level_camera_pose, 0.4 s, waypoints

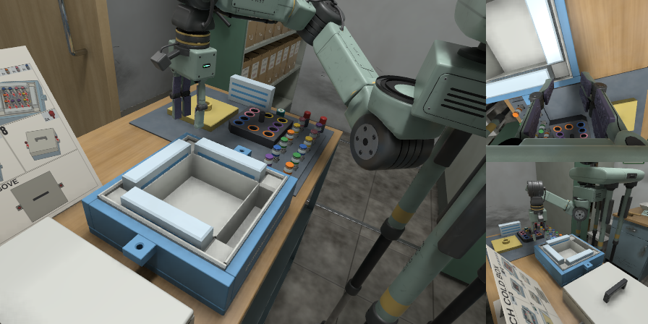R -76 305 575, 0 100 -1, -73 0 68, 47. Base. Camera 1260, 8 58 81, 99 -13 0
R481576394500600499427500568047 B500500500

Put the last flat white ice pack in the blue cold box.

R495577429500600500469500595047
